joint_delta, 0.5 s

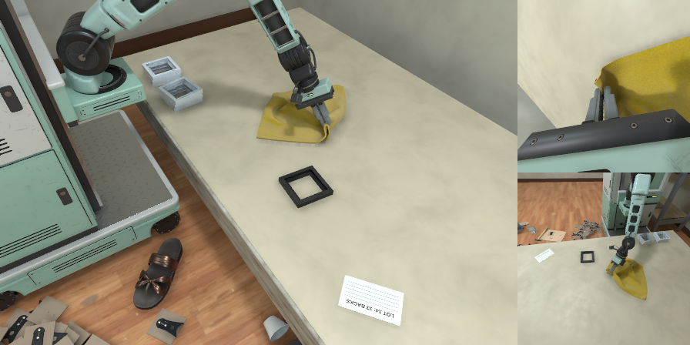R joints 25 53 2 98 -83 18 10, 763 -425 51, 28 -43 -86, -62 60 -50, 5. Torso joints 224. Camera 102 -1101 781, 37 59 -72, 85 -53 0

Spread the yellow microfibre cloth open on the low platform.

R487517493513490496522521
